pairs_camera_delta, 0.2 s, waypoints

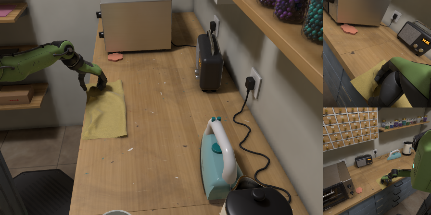R -285 -87 1251, -9 77 63, 87 -25 43, 42, tips 15 18 124, 21 75 126, 4 75 125, -12 76 122. Camera 692, 0 -80 -59

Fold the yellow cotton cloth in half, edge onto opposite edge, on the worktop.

position x=+6 y=-2 z=+1 rotation rx=-1.0 ry=-0.5 rz=-1.0 thumb thumb_x=+0 thumb_y=+0 thumb_z=+0 index index_x=+0 index_y=+0 index_z=+0 middle middle_x=+0 middle_y=+0 middle_z=+1 ring ring_x=+0 ring_y=+0 ring_z=+0
